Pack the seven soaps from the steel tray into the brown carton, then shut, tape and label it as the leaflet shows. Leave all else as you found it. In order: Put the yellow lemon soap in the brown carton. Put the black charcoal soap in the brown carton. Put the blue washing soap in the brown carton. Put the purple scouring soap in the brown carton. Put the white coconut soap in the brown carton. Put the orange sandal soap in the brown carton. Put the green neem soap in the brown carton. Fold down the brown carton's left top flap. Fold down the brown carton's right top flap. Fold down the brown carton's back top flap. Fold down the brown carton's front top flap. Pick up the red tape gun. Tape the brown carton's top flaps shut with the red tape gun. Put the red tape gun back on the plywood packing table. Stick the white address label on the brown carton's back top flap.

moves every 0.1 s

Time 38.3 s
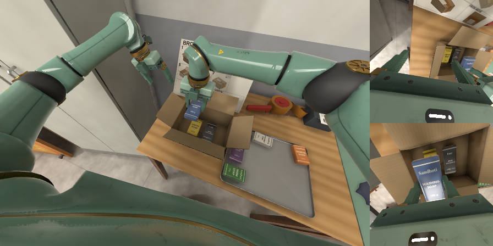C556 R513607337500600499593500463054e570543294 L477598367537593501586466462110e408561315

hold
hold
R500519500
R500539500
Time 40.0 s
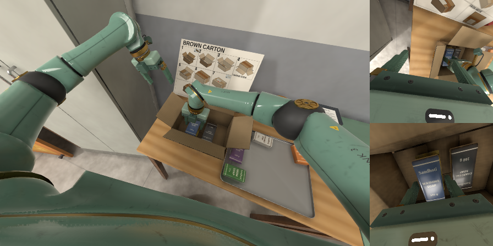C556 R513638337500600498593499462066e565562291 L477598367537593501586466462110e408561314

R500446499
R500446497500500500491
R507451495499503502500
R516458490498508504500
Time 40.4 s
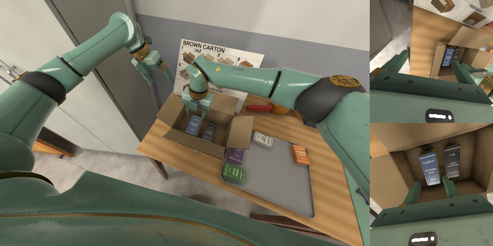C556 R515616336499600499592500461057e572549293 L477598367537593501586466462110e408561315

R527474483497516508500e546498489
R535488476495523511500
R541497473494527512500
R543498473494527512500
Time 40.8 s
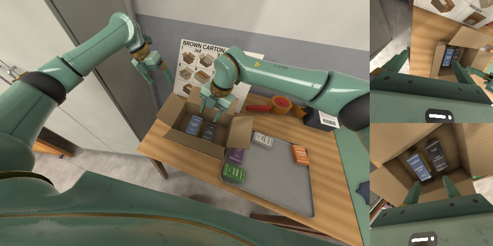C556 R528610327484599496576510435057e594551286 L477598367537593501586466462110e408561315

R543498474495526512500
R543497475495526512500
R544497474495526513500
R544497473495525513500
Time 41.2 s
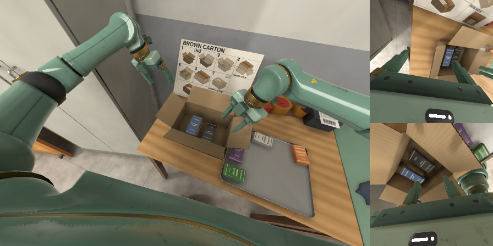C556 R546609316466594500544516411057e616558266 L477598367537593501586466462110e408561314

R544498473495525512500
R544500474494526512500
R540504476494527513500
R534511479495527513500
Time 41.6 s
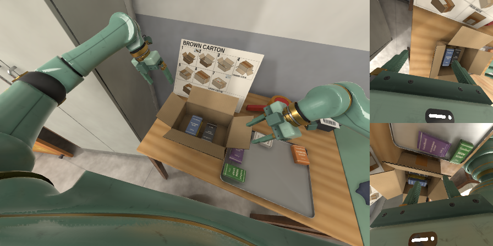C556 R563609306451586510504513401057e630561240 L477598367537593501586466462110e408561315

R524526485495526512500
R514540492495524512500
R503547497496522511500
R497543499497519508500
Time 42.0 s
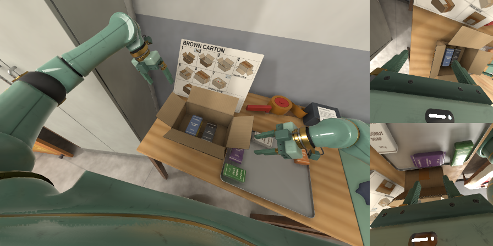C556 R570623302442578524467504406057e633565225 L477598367537593501586466462110e408561315

R496527499498512505500
R499510500
R500502500
hold
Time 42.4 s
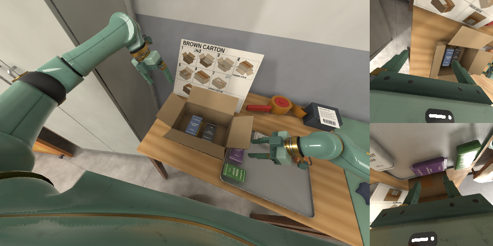C556 R569631301442576528457501410057e632568224 L477598367537593501586466462110e408561315

hold
hold
R490510506
R481521511
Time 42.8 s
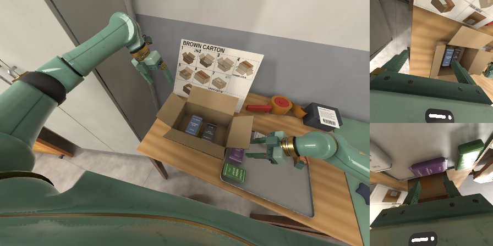C556 R568632302441576528457501410057e631570225 L477598367537593501586466462110e408561315

R480524512
R484521509
R490516506501500500500
R494511503
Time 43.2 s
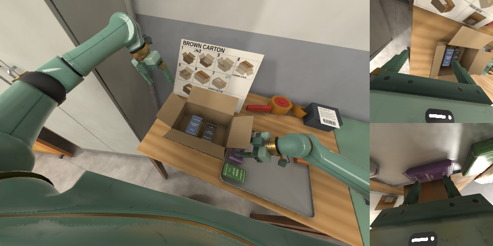C556 R561642307441576528458501409057e626577231 L477598367537593501586466462110e408561315

hold
R501502499
R510502495e505493496
R521501490
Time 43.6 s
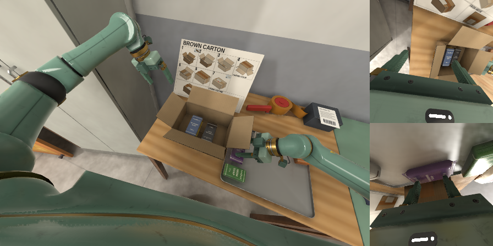C556 R563642306441575529458501409057e627577230 L477598367537593501586466462110e408561315

R528501488
R528501488
R527501490
R527501490
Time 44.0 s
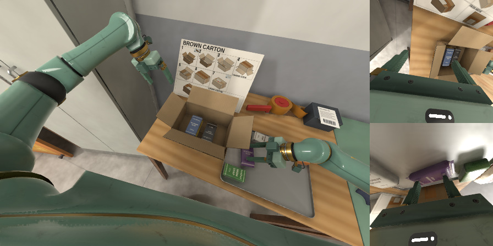C556 R574642301441575529457501409057e630572224 L477598367537593501586466462110e408561315

R527501490
R527499490
R524488490
R521476491
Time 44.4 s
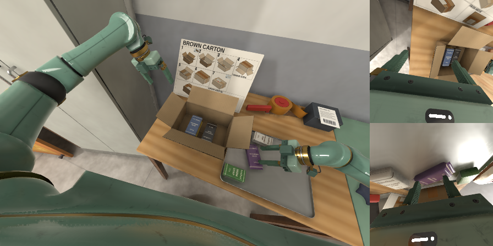C556 R584639297441576529457501410057e632567219 L477598367537593501586466462110e408561314

R512480494
R504492498
R500499500
hold
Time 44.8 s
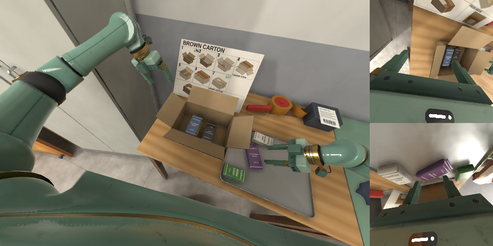C556 R586635296441576529458501409057e634563216 L477598367537593501586466462110e408561314

R499497499500499500514
R498487500501495498500
R497478502504489496500
R497482502506481494500
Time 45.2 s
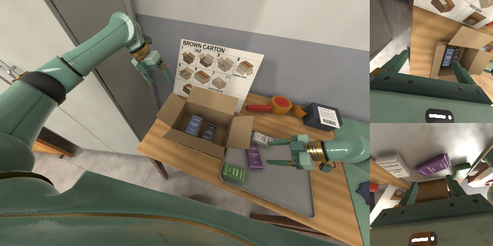C556 R586630297441577525468506405071e634561217 L477598367537593501586466462110e408561315

R497492500508475492500
R497498500509472491500
R497498502509471490500
R497499502509471490500
